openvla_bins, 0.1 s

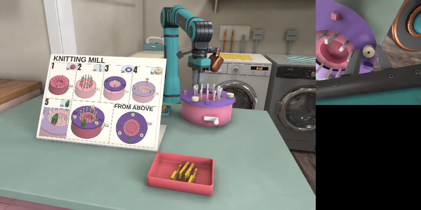R 173 -88 1044, -1 94 35, -37 -33 87, 35. Camera 399, 1 -94 -35

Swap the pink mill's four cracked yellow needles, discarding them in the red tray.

128 128 128 128 128 128 0
